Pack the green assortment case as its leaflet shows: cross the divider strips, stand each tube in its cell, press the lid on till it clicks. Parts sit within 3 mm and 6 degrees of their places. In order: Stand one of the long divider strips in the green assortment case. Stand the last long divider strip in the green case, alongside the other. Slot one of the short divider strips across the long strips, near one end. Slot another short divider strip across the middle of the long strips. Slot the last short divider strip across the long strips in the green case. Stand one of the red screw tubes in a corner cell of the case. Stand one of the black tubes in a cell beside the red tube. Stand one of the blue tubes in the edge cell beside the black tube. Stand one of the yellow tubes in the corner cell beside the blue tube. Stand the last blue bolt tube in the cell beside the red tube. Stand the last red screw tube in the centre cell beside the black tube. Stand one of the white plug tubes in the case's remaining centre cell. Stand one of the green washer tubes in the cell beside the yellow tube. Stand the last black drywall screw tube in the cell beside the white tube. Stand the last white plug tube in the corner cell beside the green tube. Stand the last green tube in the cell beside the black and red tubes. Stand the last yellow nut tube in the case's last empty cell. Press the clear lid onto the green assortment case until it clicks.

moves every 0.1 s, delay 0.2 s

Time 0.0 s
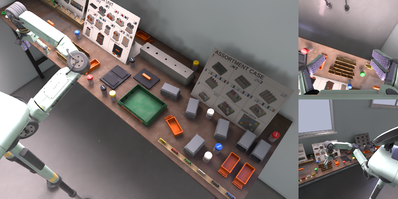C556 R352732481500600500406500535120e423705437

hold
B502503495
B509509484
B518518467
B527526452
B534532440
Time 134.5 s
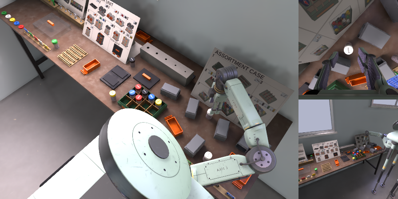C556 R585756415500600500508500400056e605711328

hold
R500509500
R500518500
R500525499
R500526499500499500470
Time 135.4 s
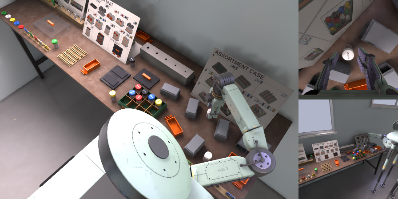C556 R584768414500600500509500400052e606716327

hold
hold
hold
R500498500500500500494
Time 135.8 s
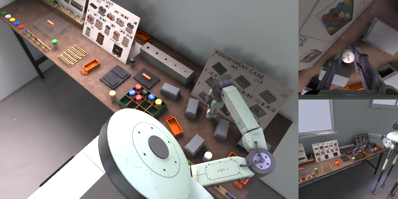C556 R584770414500600500509500400032e606717327

R500490500
R500479500
R500466500
R500458500
R500461500
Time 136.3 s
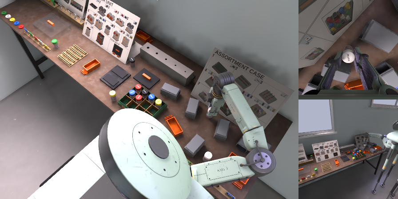C556 R584764414500600500509500400032e606715327

R500473500e497490503
R500487500
hold
R500500500
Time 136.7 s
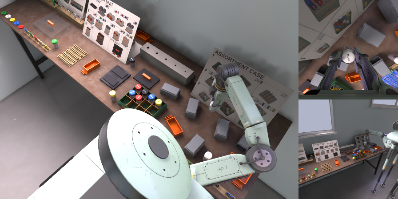C556 R584750414500600500509500400032e604708328

hold
R499499500
R492493501
R481487503
R465484505
R452485507
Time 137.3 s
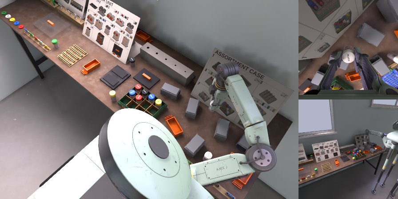C556 R583749414500600500509500400032e604707329

R440490509
R433496510
R430499510e485490536
R430499510
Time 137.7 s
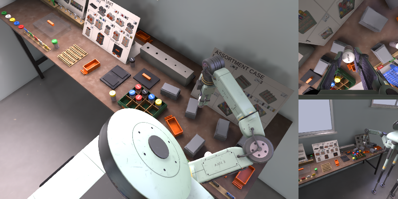C556 R565743417500600500509500400032e600701336

R430498510
R431499510
R432500511e473501547
R431501511e471508550
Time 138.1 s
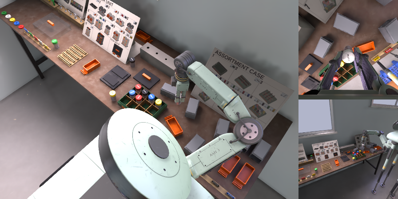C556 R536743420501600500509500400032e592696351

R438508510e470506543
R446514508e471502534
R463518506
R479518504
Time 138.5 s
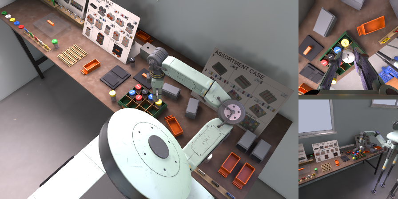C556 R509744424500600499509499400032e580696370

R492512501
hold
hold
hold
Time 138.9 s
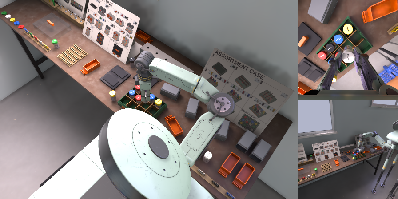C556 R498750426500600500509500400032e574698377

R501507502
R501514502
R500522502
R499526501
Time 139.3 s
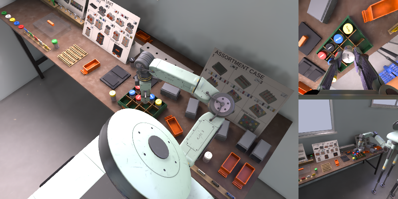C556 R498751426500600500509500400032e574698377

R500528500
R501525500
R501520500
R500514500
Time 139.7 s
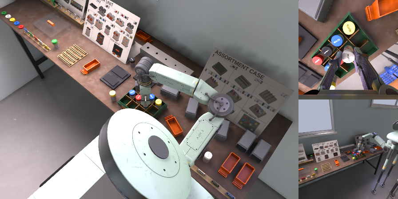C556 R498761426500600500509500400032e575702378

R500508500
hold
hold
hold
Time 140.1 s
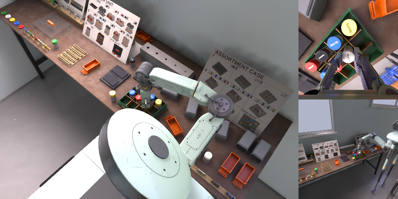C556 R498768426500600500509500400032e575705379

R499500500
R499501499
R500503499
R501504500500501500515
R501503500500501500511
R500501500500500500500
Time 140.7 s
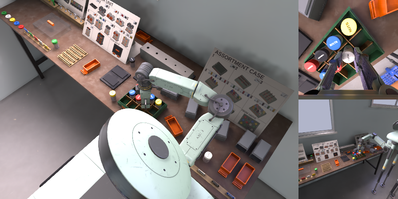C556 R498768426500600500509500400032e575705379

hold
hold
hold
hold
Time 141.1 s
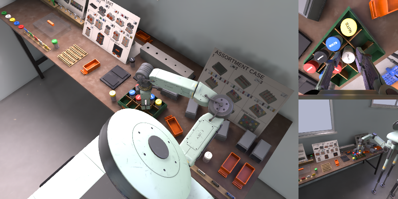C556 R498769426500600500508500400043e575705379

R500499499
R500496499
R500488499e501498499
R500478500500500500513
R498466503
R493460509
